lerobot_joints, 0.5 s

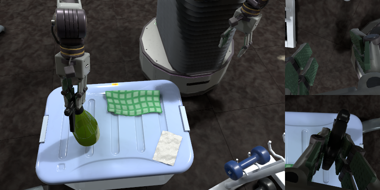R joints 46 70 -34 84 63 -78 26, 649 -611 669, 40 -16 -90, -35 -94 0, 21. L joints 79 32 -85 115 76 -85 31, 463 -6 622, 11 -13 -99, -78 -63 0, 70. Torso joints 13. Camera 1094 -486 1276, -57 11 -81, 17 98 1
{"right_j1.pos": 45.8, "right_j2.pos": 69.7, "right_j3.pos": -34.2, "right_j4.pos": 83.9, "right_j5.pos": 62.8, "right_j6.pos": -78.5, "right_j7.pos": 26.1, "right_grip.pos": 19, "left_j1.pos": 79.4, "left_j2.pos": 32.5, "left_j3.pos": -84.8, "left_j4.pos": 115.3, "left_j5.pos": 76.4, "left_j6.pos": -84.7, "left_j7.pos": 31.2, "left_grip.pos": 62, "t1.pos": 13.2}

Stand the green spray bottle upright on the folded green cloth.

{"right_j1.pos": 39.2, "right_j2.pos": 77.8, "right_j3.pos": -34.1, "right_j4.pos": 104.9, "right_j5.pos": 62.8, "right_j6.pos": -81.5, "right_j7.pos": 50.2, "right_grip.pos": 0, "left_j1.pos": 79.4, "left_j2.pos": 32.4, "left_j3.pos": -84.9, "left_j4.pos": 115.2, "left_j5.pos": 76.3, "left_j6.pos": -84.6, "left_j7.pos": 31.2, "left_grip.pos": 62, "t1.pos": 13.9}
